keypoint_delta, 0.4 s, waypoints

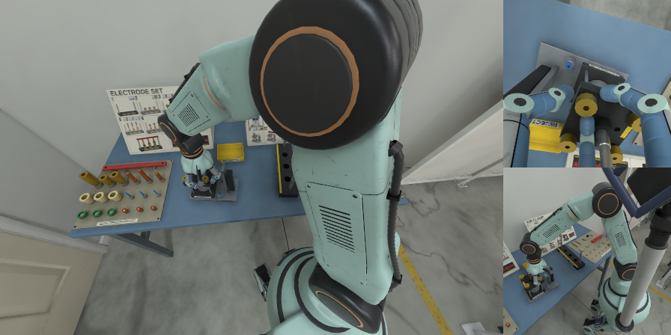R -167 512 316, 0 100 0, -98 0 20, 36, tips 0 -25 147, 22 13 146, -23 13 147. Base. Head -24 54. Camera 1520, 0 81 58, 100 0 0

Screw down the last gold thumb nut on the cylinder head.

R500500500489500502511500498t500506500i496498500m506496500 B500500500
